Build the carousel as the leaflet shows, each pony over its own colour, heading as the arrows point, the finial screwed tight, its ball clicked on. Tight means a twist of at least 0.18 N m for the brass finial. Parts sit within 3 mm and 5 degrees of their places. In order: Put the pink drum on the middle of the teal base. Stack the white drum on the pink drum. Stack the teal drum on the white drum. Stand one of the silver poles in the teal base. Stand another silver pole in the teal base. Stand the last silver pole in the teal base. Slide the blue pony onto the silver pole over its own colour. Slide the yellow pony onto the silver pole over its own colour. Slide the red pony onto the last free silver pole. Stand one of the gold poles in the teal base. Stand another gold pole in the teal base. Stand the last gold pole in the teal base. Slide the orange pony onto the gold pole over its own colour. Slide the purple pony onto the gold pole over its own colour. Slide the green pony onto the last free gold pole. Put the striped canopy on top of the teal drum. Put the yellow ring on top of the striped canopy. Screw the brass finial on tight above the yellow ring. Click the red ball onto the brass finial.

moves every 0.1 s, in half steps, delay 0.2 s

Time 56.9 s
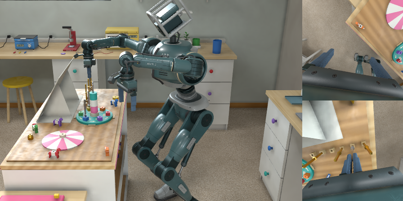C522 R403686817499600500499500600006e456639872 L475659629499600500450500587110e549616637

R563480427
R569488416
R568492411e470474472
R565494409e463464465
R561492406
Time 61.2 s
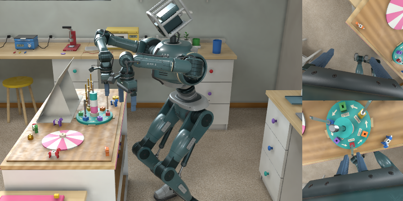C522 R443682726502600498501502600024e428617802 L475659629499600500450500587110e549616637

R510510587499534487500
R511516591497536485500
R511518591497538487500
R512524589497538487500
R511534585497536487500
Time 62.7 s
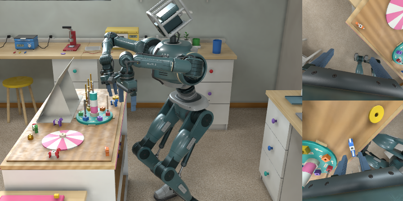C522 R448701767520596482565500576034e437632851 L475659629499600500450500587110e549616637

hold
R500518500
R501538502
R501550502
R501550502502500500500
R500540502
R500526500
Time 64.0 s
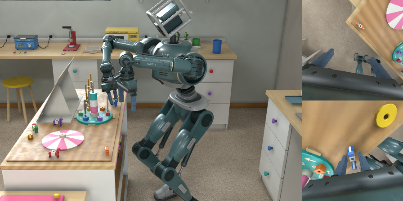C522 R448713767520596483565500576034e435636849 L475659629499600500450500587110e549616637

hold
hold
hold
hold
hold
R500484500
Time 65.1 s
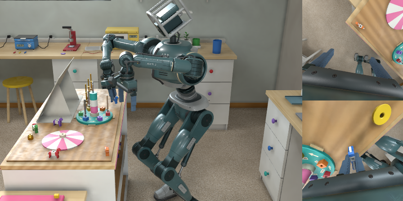C522 R448704766520596483564500576015e435632848 L475659629499600500450500587110e549616637

R519430422500494500500
R518440414500494498500
R514448407500494498500
R509452403500494500500e487464400
R496458403498494500500e493472402
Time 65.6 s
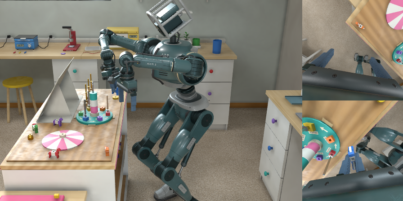C522 R453686748522596485560498580015e429621827 L475659629499600500450500587110e549616637

R482460403498494500500e497480407
R462462411500496500500e501488418
R445462421500496500500e503496427
R429464434500494500500e505500437
R418470446500494500500e506504442
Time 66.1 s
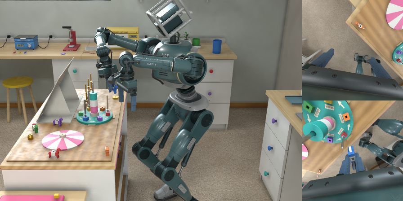C522 R447674721523596487556497583015e428617804 L475659629499600500450500587110e549616637

R408478455500494502500e507508446
R404486463500494502500e508512442
R405502469500494502500e509518445
R411518477
R434540484500496500500
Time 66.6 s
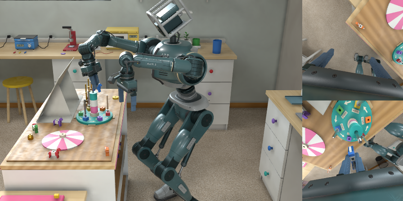C522 R424669709524596489550497586015e430619788 L475659629499600500450500587110e549616637

R463550493
R484544498501498502500
R494530501
R498516500
hold
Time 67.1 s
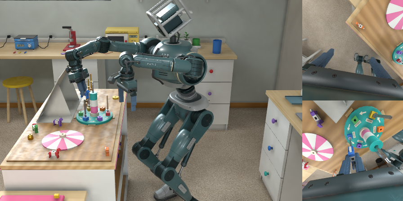C522 R415678706524596490549497587015e430626782 L475659629499600500450500587110e549616637

R500500500
hold
hold
hold
R500508500498500500500
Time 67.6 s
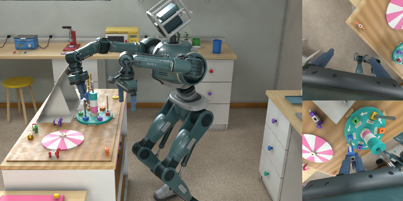C522 R415680706524596490549497587015e430626782 L475659629499600500450500587110e549616637

R500516502
R500520502
R500520500
R500526500
R500536500
R500550502
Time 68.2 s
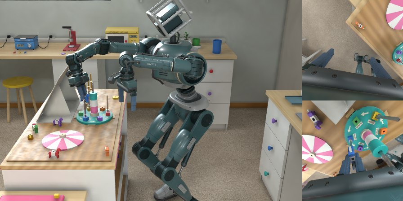C522 R415684706525596489549498587015e429629783 L475659629499600500450500587110e549616637

R500560500
R500562500
R500556500
R500546500
R500536500
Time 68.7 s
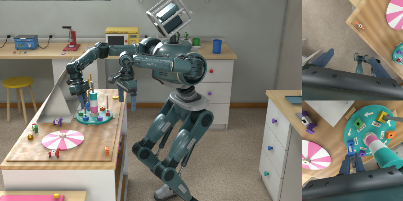C522 R415697706525596489549498587015e429636783 L475659629499600500450500587110e549616637

R500524500
R500516500
R500508500
hold
hold
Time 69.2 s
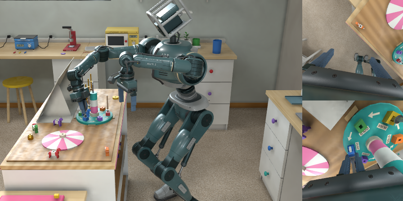C522 R415705706525596489549498587015e429639782 L475659629499600500450500587110e549616637

hold
R500500502500500498515
R500496502
R498482501
R493460504500504500500
R486434509498510500500
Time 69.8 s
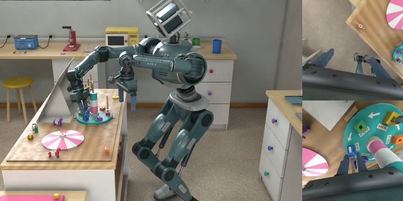C522 R415704707525596489549497587030e429639782 L475659629499600500450500587110e549616637

R482414514499518498500e497450522
R482400523499522498500
R480394532499524498500
R480396542497524497500
R479402553497526497500
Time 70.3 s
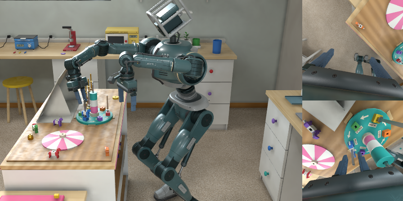C522 R411684711524596485560498580030e428627790 L475659629499600500450500587110e549616637

R480412567497526497500
R479420579497524497500
R478436591497524495500
R479452598499524496500
R479464604499524498500e514488598
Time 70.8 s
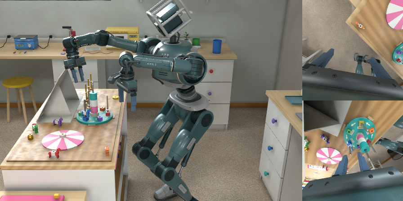C522 R405660727522595476576499565030e427618810 L475659629499600500450500587110e549616637

R479470606496524499504e518492597
R474474609497526497500
R470476608499526498500
R467476605499524498500
R463474604496524499500
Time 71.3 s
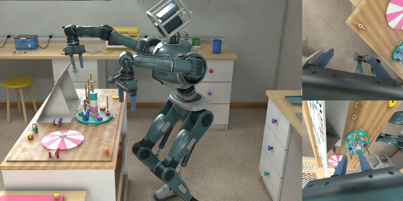C522 R397651758517594469590498543034e432617834 L475659629499600500450500587110e549616637

R457474603496524499500
R455474602499524498500e521500540
R450474599498524500500
R448474599498526500500
R444476598496526499500
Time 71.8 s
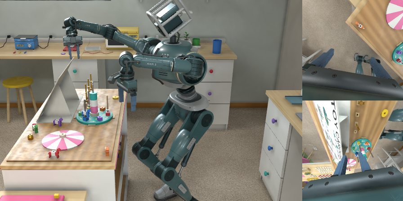C522 R387644782511592463597498525034e437619847 L475659629499600500450500587110e549616637

R442478597496524499500
R439494594498524501500
R440516588498526501500
R445548577498526501500
R452576565498526501500
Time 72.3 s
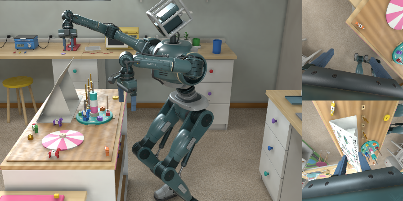C522 R371640807502591459600499502034e438619848 L475659629499600500450500587110e549616637

R462598548500526502500
R469606536500526502500
R478610524498524501500e516538535
R483612519498524501500
R487614513498526501500
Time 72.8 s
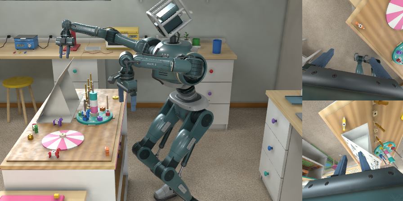C522 R360662820491590457598499479034e439629854 L475659629499600500450500587110e549616637

R489612510497526503500
R492602506497524503500
R493590504498520501500
R495572503498516501500
R498552501500512502500
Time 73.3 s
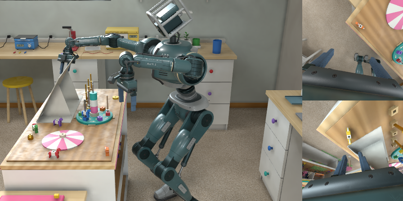C522 R357693823480588458590499457034e443638860 L475659629499600500450500587110e549616637

R500528500
hold
hold
hold
hold
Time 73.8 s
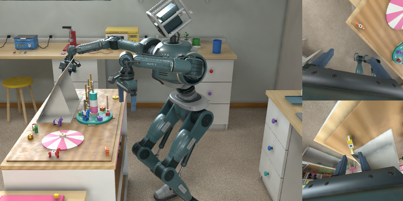C522 R357700823477588458588500452034e443640860 L475659629499600500450500587110e549616637

R500520500
R498540500
R498552501
R500552500
R500542500500502502500
R500528500
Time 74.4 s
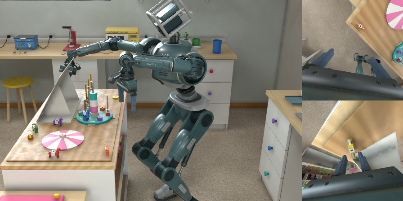C522 R357710823478588458588499452034e442643859 L475659629499600500450500587110e549616637

R500512500
hold
hold
R500500500500500500473
hold
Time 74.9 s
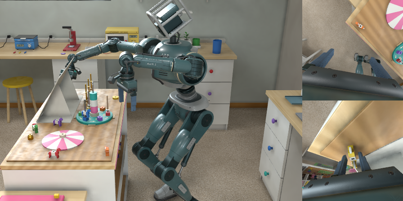C522 R357713823477588458587500451034e442644858 L475659629499600500450500587110e549616637

hold
hold
hold
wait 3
R502484499
R509466496
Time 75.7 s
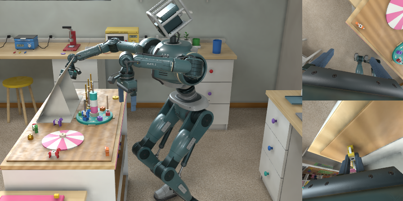C522 R357713823477588458587500451015e442644858 L475659629499600500450500587110e549616637

R527444490498504500500
R548434481499508498500
R566428473499510498500
R576430465500510498500
R579434461500510498500
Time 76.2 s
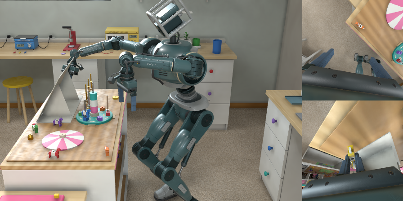C522 R364701820475588459585500448015e451641868 L475659629499600500450500587110e549616637

R580436457499508498500
R580434455498508500500
R578434451500510500500
R574434448500510498500
R569432442499508498500
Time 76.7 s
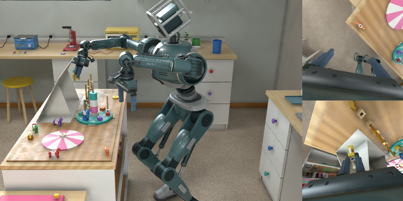C522 R387681809470587462580501440015e463642876 L475659629499600500450500587110e549616637

R564432439499508498500
R559430434499510498500
R552430428500510498500
R545428422500508498500
R538430419500508500500e447454456
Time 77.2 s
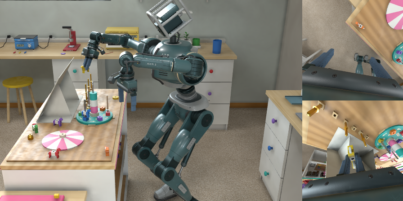C522 R402665795468587464574500433015e459640874 L475659629499600500450500587110e549616637

R532430417500510500500e445440448
R524430415500510500500
R519434412500510498500
R513434411498510500500
R508440407498510500500
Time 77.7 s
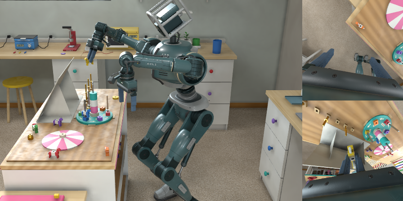C522 R411647774465588467569500427015e444625859 L475659629499600500450500587110e549616637

R504462404500510502500
R500488403500510502500e471452415
R498530415500508502500e477472431
R497564434500508500500
R497594454500510500500
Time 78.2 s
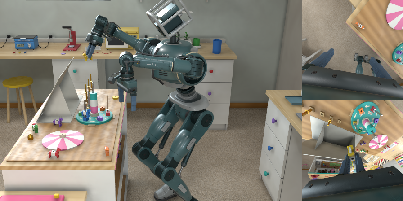C522 R413638750462588470561500421015e435612837 L475659629499600500450500587110e549616637

R497606469498510501500
R498610483500510502500
R500606492500508500500
R501592496500508500500
R500576500500506500500e491522494
